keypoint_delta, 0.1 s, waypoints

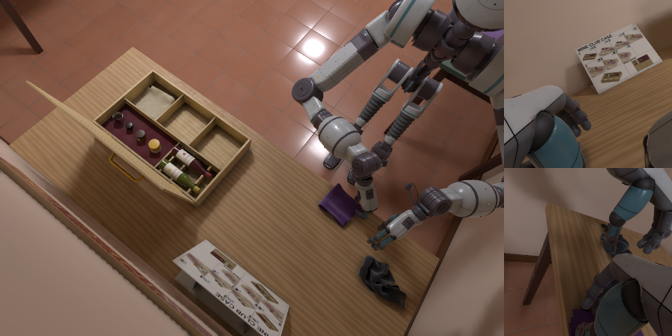R 581 1346 423, -1 100 4, 26 4 -96, 23, tips 21 36 154, 30 80 154, 6 79 154. L 604 1268 279, -34 93 -11, 63 31 71, 70, tips 21 -13 153, 30 -103 155, 5 -103 155. Base. Camera 2197, 7 91 40, 100 -8 0

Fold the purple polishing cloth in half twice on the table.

R499506501501500495500500504t500499500i500500500m500500500 L501500499502502503497499496t500500500i500500500m500500500 B500500500
